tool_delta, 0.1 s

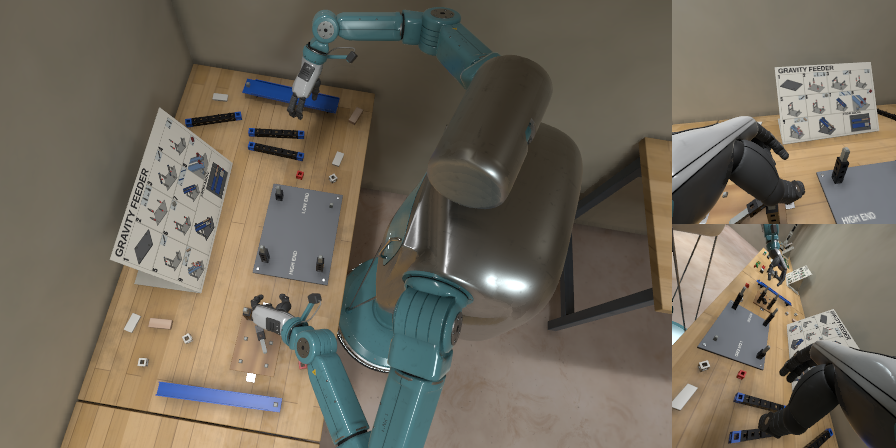R -32 1061 761, 0 100 0, -57 0 -82, 60, tips 15 9 125, 21 84 126, 4 84 125. L -106 1105 226, -3 78 62, 100 0 4, 23, tips 15 -21 124, 16 -73 126, 6 -43 74. Base. Camera 1282, 4 93 36, 100 -5 0

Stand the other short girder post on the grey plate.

R500500500500500500499t500500500i500501500m500500500 L460488475504503495499t500501500i500500500m500500500
